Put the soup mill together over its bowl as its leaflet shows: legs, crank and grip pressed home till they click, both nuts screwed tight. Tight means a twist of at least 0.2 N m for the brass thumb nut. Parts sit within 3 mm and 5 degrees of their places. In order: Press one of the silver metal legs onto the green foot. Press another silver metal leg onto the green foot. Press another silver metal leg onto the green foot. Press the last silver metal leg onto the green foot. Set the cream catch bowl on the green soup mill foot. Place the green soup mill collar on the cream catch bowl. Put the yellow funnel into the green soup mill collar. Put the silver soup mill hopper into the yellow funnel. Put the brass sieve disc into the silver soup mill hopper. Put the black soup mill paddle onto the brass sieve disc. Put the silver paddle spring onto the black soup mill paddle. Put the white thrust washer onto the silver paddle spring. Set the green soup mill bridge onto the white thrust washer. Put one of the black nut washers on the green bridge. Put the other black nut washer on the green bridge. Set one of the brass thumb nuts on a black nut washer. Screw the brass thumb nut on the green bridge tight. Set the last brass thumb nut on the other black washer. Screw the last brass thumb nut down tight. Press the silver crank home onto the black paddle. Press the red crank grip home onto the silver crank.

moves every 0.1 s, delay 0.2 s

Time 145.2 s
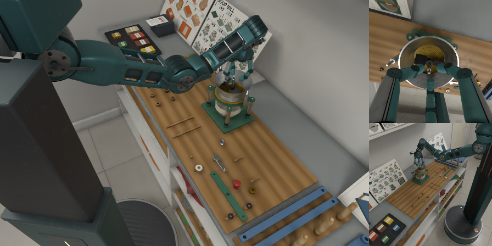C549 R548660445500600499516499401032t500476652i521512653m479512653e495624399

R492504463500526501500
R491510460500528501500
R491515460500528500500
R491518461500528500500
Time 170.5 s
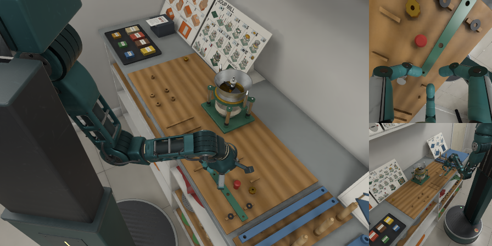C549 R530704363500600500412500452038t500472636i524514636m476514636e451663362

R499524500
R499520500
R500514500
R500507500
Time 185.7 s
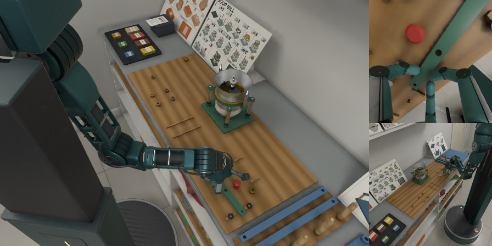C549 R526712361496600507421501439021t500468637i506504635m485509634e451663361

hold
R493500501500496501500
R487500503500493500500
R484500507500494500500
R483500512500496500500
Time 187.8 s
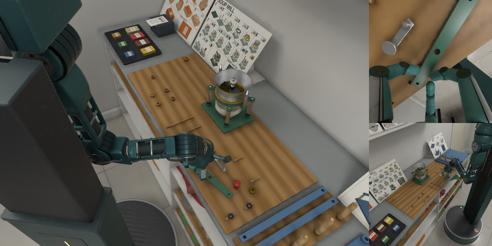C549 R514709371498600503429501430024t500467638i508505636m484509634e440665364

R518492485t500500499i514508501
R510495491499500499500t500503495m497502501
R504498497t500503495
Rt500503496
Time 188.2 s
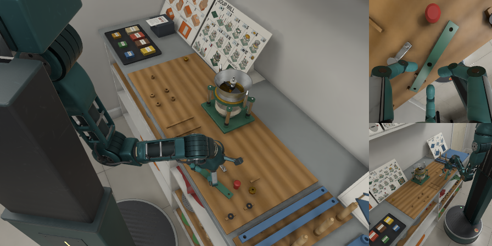C549 R522705364500600501429500430048t500463644i525515637m474515636e447664362

Rt500504496
R499501501t500503497
R499507501499499500500
R499515501
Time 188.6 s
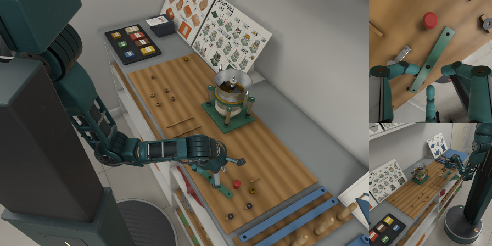C549 R523705364501600500429501430047t500468637i527516637m473516636e447664362

R499519501
R499519501
R500516500
R500512500500499500500
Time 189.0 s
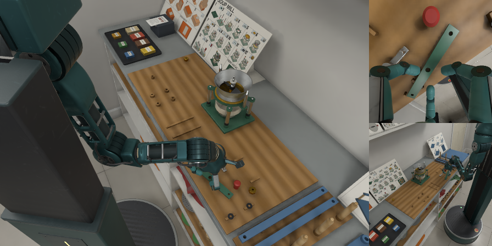C549 R522712365500600499429500429047t500468637i528516637m473516636e445664363

R500506500
R500502500
hold
hold
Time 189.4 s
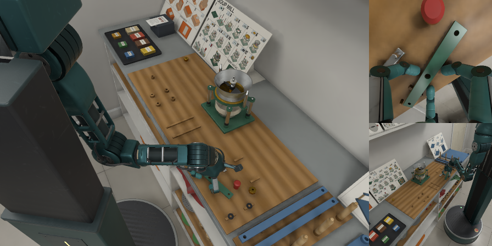C549 R522715365500600499430500429047t500468637i528516637m472516636e445664363

Rt500504500i495497500m504498501
Rm504498501
Ri495497500m504497500
Rt500505500i495497500m505497500
Rt500505500i495497500m505497500
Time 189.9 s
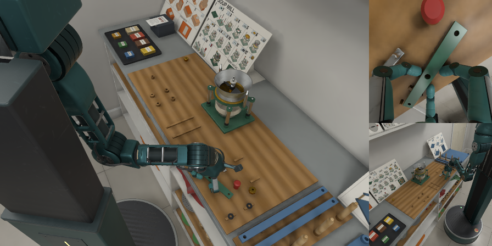C549 R522715365500600499430500429038t500472637i523513637m476514637e445664363

Rt500501500i495497500m505497500
Rt500498499i495497499m500500499
Ri494497499
Rt500503498i498499498m503498498
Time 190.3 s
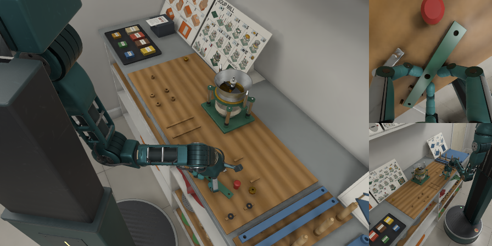C549 R522715365500600499430500429031t500473637i519511638m480512637e445664363

Rt500506498i497498497m506496497
Rt500507498i497498497m507496497
Rm505497498
Rt500505498i497497498
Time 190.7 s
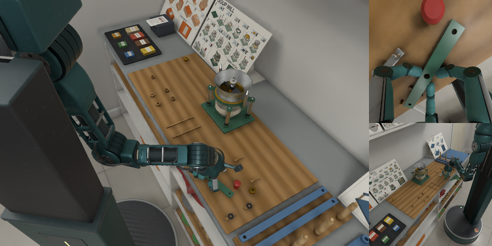C549 R522715365500600499430500429028t500474637i517510636m482510635e445664363

Ri497497498
Ri497497498
hold
Ri498497498m503497498
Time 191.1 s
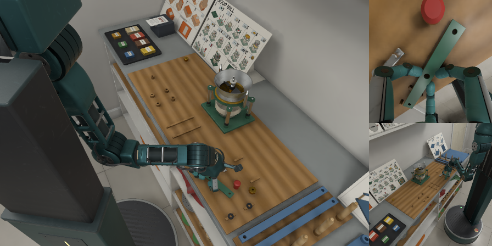C549 R522715365500600499430500428027t500473637i516509636m483510635e445664363

R500498500i498497498m503497498
R500495500i498497498m503497498
R500489500i498497499m503497498
R500483500i498497499m503497498
R500477500i499497499m503496498
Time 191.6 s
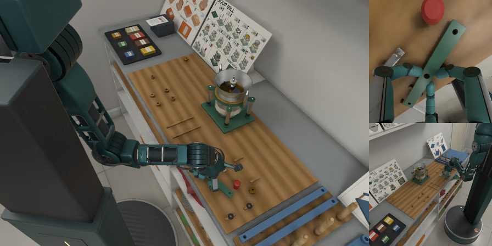C549 R522713365500600499430500428027t500473637i516509636m483510635e445664363

R500472500i498496499m503496498
R500471500t500506497i499496499m502496498
R500475500i499496499m502496499
R500483500i499496498m502496498
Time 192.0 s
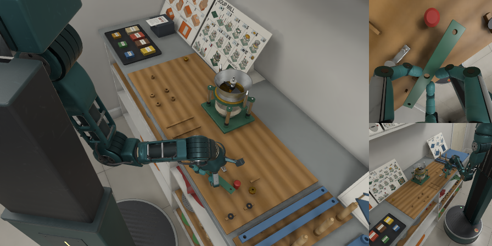C549 R522702365501600499430500429027t500473637i516509636m483510635e447664362

R500492500i499496498m502496498
Ri499496499m502496498
Ri499496499m502496498
Ri499496499m502496498
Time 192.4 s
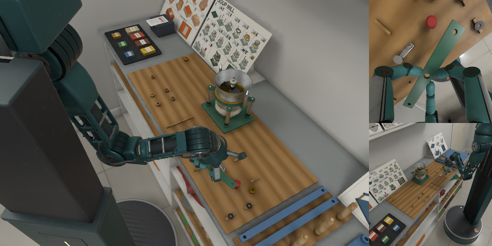C549 R522698365500600499430500429027t500473637i516509636m483510636e449663362

Ri499496498m502496498 B500500503
Ri499496498m502496498 B500500513
Ri499496498m502496498 B500500527
Ri499496499m502496499 B500500542
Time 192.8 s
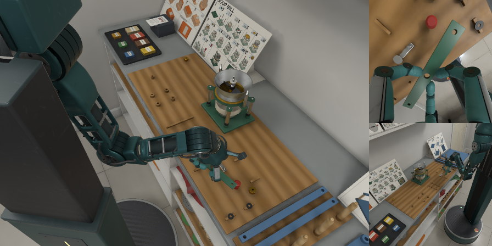C549 R522698366500600499431500428027t500473637i516509636m483510635e449663362

R499499501i499496499m502496498 B500500554
Ri499496499m502496498 B500500563
Ri499496499m502496498 B500500570
Ri499496498m502496498 B500500574
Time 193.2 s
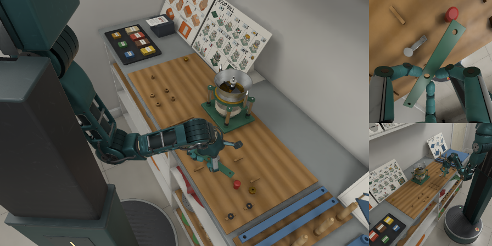C549 R518697380500600499442500418027t500473637i517510636m483510636e446663365

Ri499496498m502496498 B500500577
Rt500506496i499496498m501496498 B500500575
Ri499496499m501496498 B500500571
Ri499496499m502496498 B500500563
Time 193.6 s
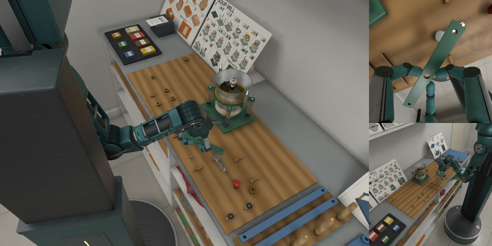C549 R510697396500600499459500409027t500473637i516509636m483510636e441663369

Ri499496499m502496498 B500500554
Ri499496499m502496499 B500500542
Ri499496499m502496499 B500500529
Ri499496498m502496498 B500500514
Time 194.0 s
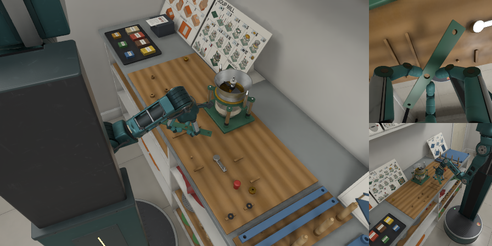C549 R499697410501600499476500403027t500474637i517510636m483510635e437663371

R501500499i499496498m502496498 B505500504
Ri499496498m502496498 B516500501
Ri499496499m502496498 B530500502
R498500504i499496499m502496498 B543500504
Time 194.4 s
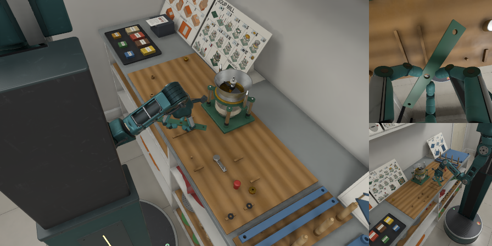C549 R496697414500600500480500402027t500474637i516510636m483510636e435663373

Ri499496499m502496498 B553500506
Ri499496498m502496498 B560500507
Ri499496498m502496498 B563500507
Ri499496498m502496498 B561500507
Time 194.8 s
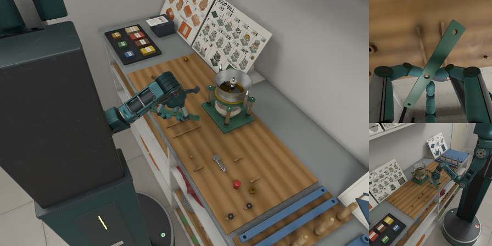C549 R485698435501600500481500402027t500474637i517510636m483510635e426663392

Ri499496499m502496498 B556501507
Ri499496499m502496498 B548500507
Ri499496499m502496498 B537500504
Ri499496499m501496498 B524500502
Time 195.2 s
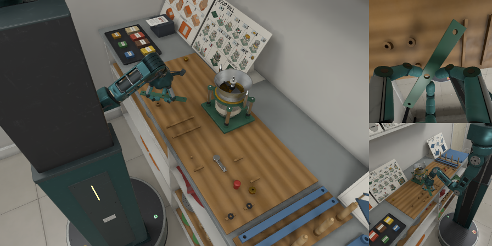C549 R474698456501600499484500401027t500474637i517510636m483510635e414663414

Ri499496499m501496498
Ri499496499m501496499
Ri499496499m502496499
Ri499496498m502496498
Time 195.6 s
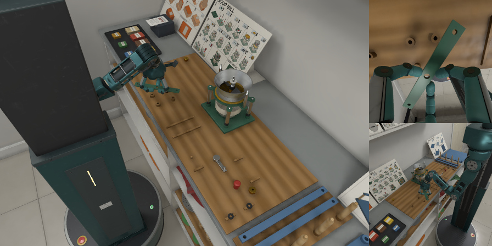C549 R470698464501600499484499401027t500474636i517510636m483510635e411663419

Ri499496498m502496498
Ri499496498m502496498
Ri499496499m502496499
Ri499496499m502496498
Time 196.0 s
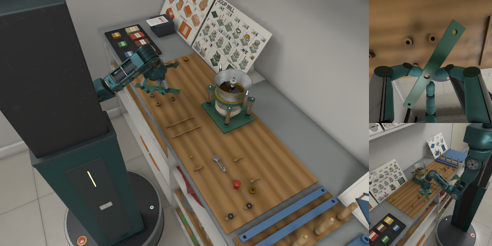C549 R470698464501600500484500401027t500474636i516510636m483510635e411663419

Ri499496499m502496498
Ri499496499m502496498
Ri499496498m501496498
R503495500500501500500i499496498m501496498
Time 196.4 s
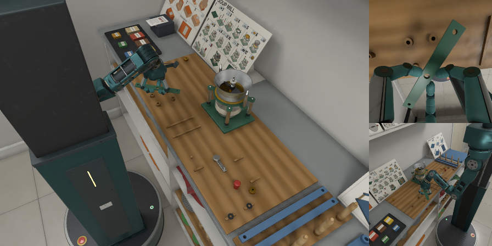C549 R470698463501600500484500401027t500474636i517510636m483510635e411663419

R510488498500503500500i499496498m501496498
R519479496500507500500i499496499m502496499
R526471494499509500500i499496499m502496499
R533462494499511499500i499496499m502496499
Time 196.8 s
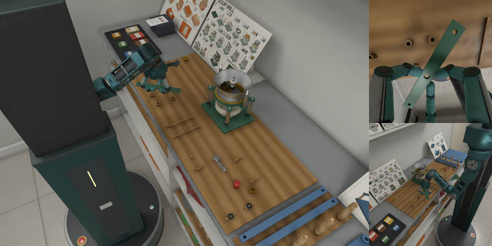C549 R474693463501600500479500402027t500474636i516509636m483510635e415662420

R537456493499513499500i499496499m502496498
R540454492499514499500i499496499m502496498
R540454492499514499500i499496499m502496498
R540458492499514499500i499496498m501496498
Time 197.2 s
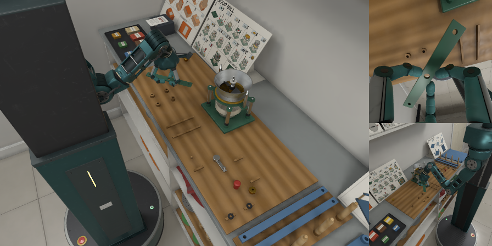C549 R487678460501600498464499407027t500474636i517510636m483510636e431656425

R538466493500513499500i499496498m501496498
R542476492499515500500i499496498m501496498
R549483490499518499500i499496499m501496499
R556487489499519499500i499496499m501496499
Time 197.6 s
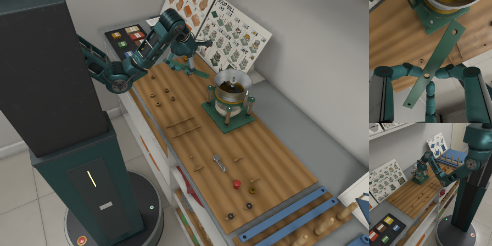C549 R506661456501600497443498418027t500474636i516509636m483510635e447645428

R560488488499520499500i499496499m501496499
R558488489498520498500i499496499m502496499
R552490490498518498500i499496498m502496498
R542493492499515498500i499496498m502496498
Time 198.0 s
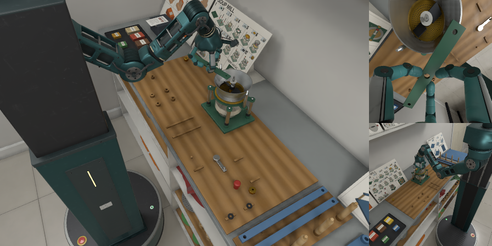C549 R527656451500600495424497435027t500474636i517510636m483510636e461631428

R532497493500511498500i499496498m502496498
R520504496500507498500i499496499m501496498
R510510498i499496499m501496498
R502510500500501499500i499496499m501496499
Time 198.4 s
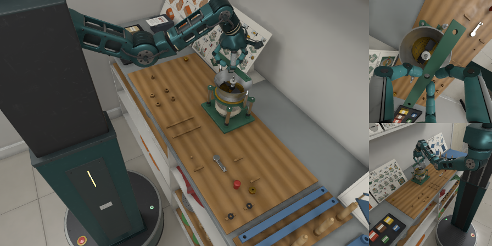C549 R544654448499600494413496451027t500474636i516509636m483510635e469619428

R500505501i499496499m501496499
Ri499496499m501496499
Ri499496499m501496499
R499500500i499496498m501496498
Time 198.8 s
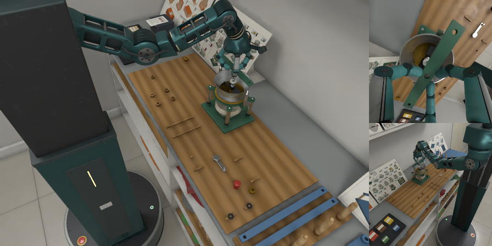C549 R545657447500600494412497453027t500474636i517510636m483510636e469619428

R500503499499500500500i499496498m502496498
R500507499499500501500i499496498m502496498
R500510499498500503500i499496499m501496499
R500511498i499496499m501496499
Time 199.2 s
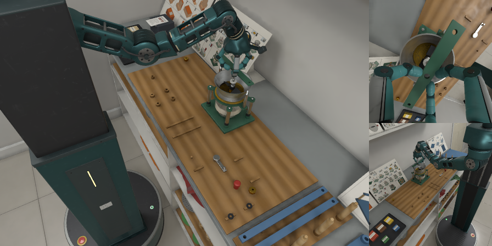C549 R545658447500600493412497453027t500474636i516509636m483510635e468620428

R501510499499501502500i499496499m501496499
R501510499i499496499m501496499
R500508499i499496499m501496499
R499508499i499496498m502496498
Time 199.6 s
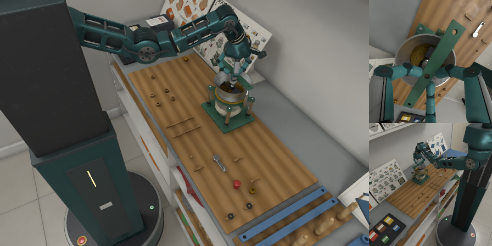C549 R546663447496600491412492454027t500474636i516510636m483510636e469618429

R499506500i499496498m502496498
Ri499496498m501496498
Ri499496499m501496499
Ri499496499m501496499
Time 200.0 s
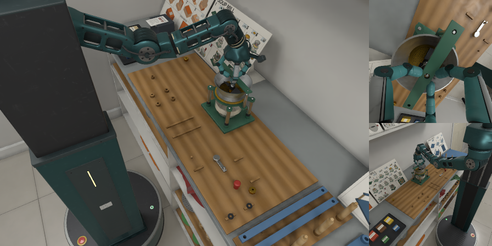C549 R545666447496600491412492454027t500474636i516509636m483510635e469619428

Ri499496498m501496499
R500501500i498496498m501496499
R500503500i498496498m501496499
R500505500i499496498m501496499
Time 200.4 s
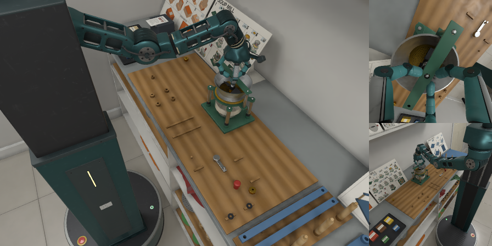C549 R545666447496600491412493454027t500474636i516509636m483510635e469619428

R500505500i499496498m501496499
R500504500i499496498m501496499
Ri499497499m501496499
Ri499497499m501496499
